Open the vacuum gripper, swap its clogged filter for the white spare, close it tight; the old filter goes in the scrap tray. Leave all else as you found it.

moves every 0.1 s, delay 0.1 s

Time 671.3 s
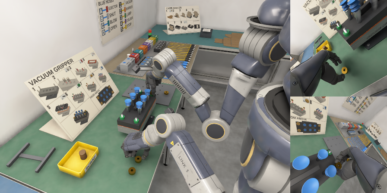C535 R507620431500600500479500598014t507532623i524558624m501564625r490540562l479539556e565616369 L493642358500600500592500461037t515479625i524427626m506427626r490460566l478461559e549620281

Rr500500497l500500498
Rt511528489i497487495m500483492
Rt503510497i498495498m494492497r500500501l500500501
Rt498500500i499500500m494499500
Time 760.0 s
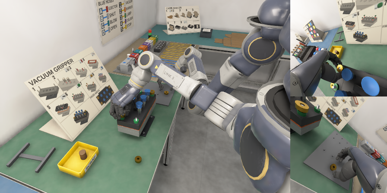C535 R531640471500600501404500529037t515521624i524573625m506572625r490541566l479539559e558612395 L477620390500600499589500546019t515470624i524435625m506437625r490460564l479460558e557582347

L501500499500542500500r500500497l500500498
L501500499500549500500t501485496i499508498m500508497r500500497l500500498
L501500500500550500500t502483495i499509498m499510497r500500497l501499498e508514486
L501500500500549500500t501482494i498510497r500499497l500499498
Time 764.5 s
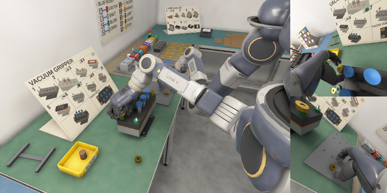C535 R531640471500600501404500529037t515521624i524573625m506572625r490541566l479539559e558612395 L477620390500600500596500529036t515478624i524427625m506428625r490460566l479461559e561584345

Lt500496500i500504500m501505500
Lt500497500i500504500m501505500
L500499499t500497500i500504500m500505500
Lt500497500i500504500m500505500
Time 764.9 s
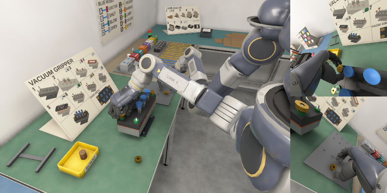C535 R531640471500600500404500529037t515521624i524573625m506572625r490541566l479539559e558612395 L477620390500600500596500529025t515474624i524433625m507435625r490460566l479461559e561584345

Lt500497500i500504500m500505500
Lt500502500i500504500m500501500
L501500499500502500500i500504500
L501500499500515500500t500493498i500502499m500505498e507504496
L502500499500530500500t502480495i499508497m499510496r500500498l500500498
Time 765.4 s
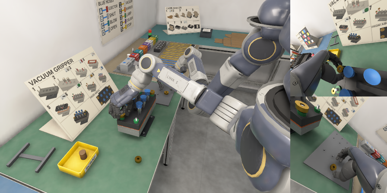C535 R531640471500600501404500529037t515521624i524573625m506572625r490541566l479539559e558612395 L477620390500600500596500528022t515475624i524437626m506437626r490460566l479461559e561584345

L502500499500536500500t502473491i498512495m499513494r500500497
L501499499500536500500t501473491i497515495m499514494l501500497
L501499499500536500500t499476491i497514495m500513494r500500497
L501499500500537500500t496475491i498515495l501500498e496505497
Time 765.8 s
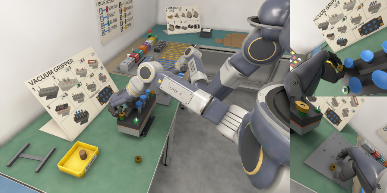C535 R531640471500600501404500529037t515521624i524573625m506572625r490541566l479539559e558612395 L477620390500600499598500479016t520470624i524437625m505441625r491460563l479461557e565589340

L501499500500537500500t495473489i498517494m500513494r499500497l500500498
L502499501501537500500t493471487i498518493r499500497l500500498
L502499501501537500500l500500498
L502499500501535500500t490472488r500499497l500499498
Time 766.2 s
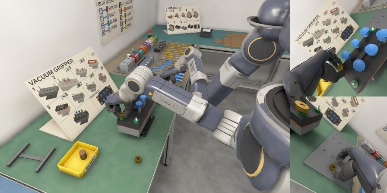C535 R531640471500600501404500529037t515521624i524573625m506572625r490541566l479539559e558612395 L477620389500600499572500431014t523469623i524437625m504443624r490460560l479460554e561592339

L503499500500523500500e485498505
Lt486473488i497519493l500499498
hold
R501499499500500500500 Lt484472488r500499499l500499499
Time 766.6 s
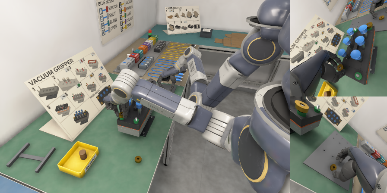C535 R531640471500600500404500529037t515521624i524573625m506572625r490541566l479539559e558612395 L476620389499600500546500411013t525468623i524436625m504444624r490459557l479459552e555592340

Lt490478492i497514495m501508496
Lt495493498i499505499m501503499
Lt500501500i500499500m500499500r500501501l500501501
Lt500502500i501498500m500498500
Lt499503500i500497500m500497500
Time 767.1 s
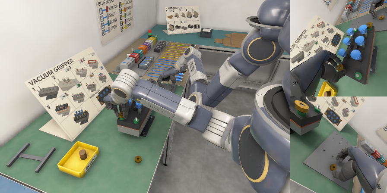C535 R531640471500600500404500529037t515521624i524573625m506572625r490541566l479539559e558612395 L476620389499600500546500411016t527469623i524434626m503443625r490459557l478459552e555592340

Lt499504500i500497500m500496500
R501499499 L503499501t494510501i500493500m500485500r500500502l500500502
Lt492507501i500496500m501485500r500501506l501502503
Lt492504501m503489500l501501505
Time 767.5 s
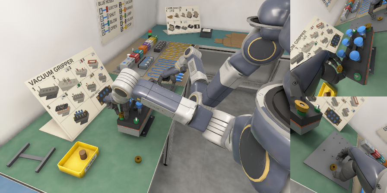C535 R531640472500600500404500529037t515521624i524573625m506572625r490541566l479539559e558612395 L477620390499600500545500411031t523476624i524428626m503432625r490459559l478460553e555592340

Lt495501500m503498500r500500503
Lt497500500r500500502l500500503
Lr500500502
Lr500500502l500500502
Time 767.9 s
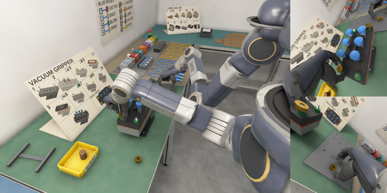C535 R531640471500600500404500529037t515521624i524573625m506572625r490541566l479539559e558612395 L477620390499600500545500411036t516479624i524428626m506427625r490460564l479461558e555592341

Lr500500502
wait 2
L500496498
L500492498
L500490498
L500490498
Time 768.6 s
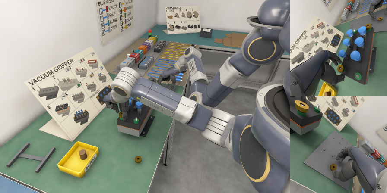C535 R531640471500600500404500529037t515521624i524573625m506572625r490541566l479539559e558612395 L477618390499600500545500411036t516479624i524428626m506427625r490460566l479461560e555592341

L500490498
L500490496500499500500
L500492487500494499500
L498493479501489500500
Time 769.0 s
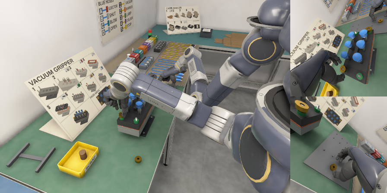C535 R531640471500600500404500529037t515521624i524573625m506572625r490541566l479539559e558612395 L477614389499600500546500411036t516479624i524428626m506427625r490460566l479461560e554590342

L497494474500487500500
L499495474500486500500
L506502476500486500500e516506491
R501500499 L513510478500485500500
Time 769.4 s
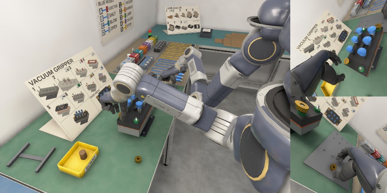C535 R531640471500600500404500529037t515521624i524573625m506572625r490541566l479539559e558612395 L476612379499600500562500422036t516479624i524428626m506427625r490460566l479461560e557592340

R501504499 L516512479500484500500
R502508499 L517512479499484500500
R501510499 L517512479499485500500
R501510500 L516512478500485500500e523508478
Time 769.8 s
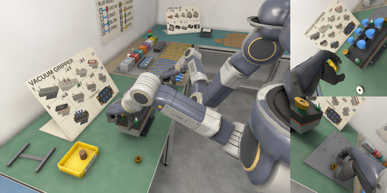C535 R531642471500600500404500529037t515521624i524573625m506572625r490541566l479539559e558612395 L482617370500600500579500439036t516479624i524428626m506427625r490460566l479461560e568597331

R501508500 L516513478500484500500
R501506499 L516513480500485500500
R501504499 L512515487500491500500
R500504499 L507517494e489523468
